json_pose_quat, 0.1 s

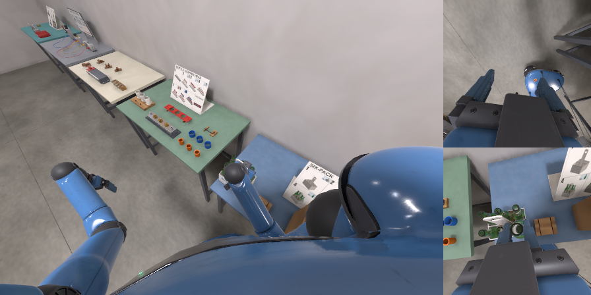R 394 -241 334, 35 -49 -80, -82 -57 0, 28. L 521 481 253, 0 0 -100, 0 -100 0, 94. Base. Head -16 54. Camera 102 -20 988, 57 -17 -80, -28 -96 0
{"right": {"position": [0.394, -0.241, 0.334], "rotation": [0.147, 0.841, -0.437, 0.282], "gripper": 0.028}, "left": {"position": [0.521, 0.481, 0.253], "rotation": [0.000, 1.000, 0.000, 0.000], "gripper": 0.094}, "base": [0.000, 0.000, 0.000], "head": [-0.285, 0.935]}

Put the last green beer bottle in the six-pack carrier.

{"right": {"position": [0.399, -0.242, 0.329], "rotation": [0.148, 0.842, -0.436, 0.282], "gripper": 0.000}}
